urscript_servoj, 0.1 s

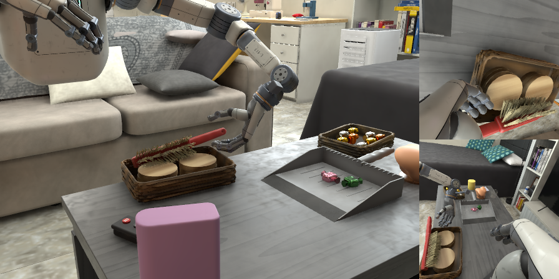R joints 74 52 -56 109 -68 71 -173, 370 -53 362, -36 31 -88, 56 83 6, 96, tips 15 -12 123, 21 106 124, 4 106 125, -13 107 122, -28 104 102. L joints 28 71 -56 69 -62 88 -151, 262 315 107, -60 -78 -18, -28 0 96, 50, tips 11 -12 124, 21 -77 125, 4 -78 125, -12 -79 122, -28 -81 109. Torso joints 360. Camera 1114 -206 427, -81 48 -32, 51 86 -1
servoj([1.2899, 0.9103, -0.9846, 1.9108, -1.1859, 1.2413, -3.0137]) # right
rq_move(0) # right
set_thumb([0.015, -0.012, 0.123]) # right
set_index([0.021, 0.106, 0.124]) # right
set_middle([0.004, 0.106, 0.125]) # right
set_ring([-0.013, 0.107, 0.122]) # right
set_little([-0.028, 0.104, 0.102]) # right
servoj([0.4833, 1.2340, -0.9710, 1.2045, -1.0830, 1.5282, -2.6441]) # left
rq_move(122) # left
set_thumb([0.011, -0.012, 0.124]) # left
set_index([0.021, -0.077, 0.125]) # left
set_middle([0.004, -0.078, 0.125]) # left
set_ring([-0.012, -0.079, 0.122]) # left
set_little([-0.028, -0.081, 0.109]) # left
set_torso([0.360])

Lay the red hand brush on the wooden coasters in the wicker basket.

servoj([1.2895, 0.9111, -0.9843, 1.9116, -1.1856, 1.2410, -3.0138]) # right
servoj([0.4834, 1.2745, -0.9654, 1.2489, -1.0713, 1.5120, -2.5669]) # left
set_thumb([0.012, -0.012, 0.124]) # left
set_little([-0.027, -0.082, 0.109]) # left
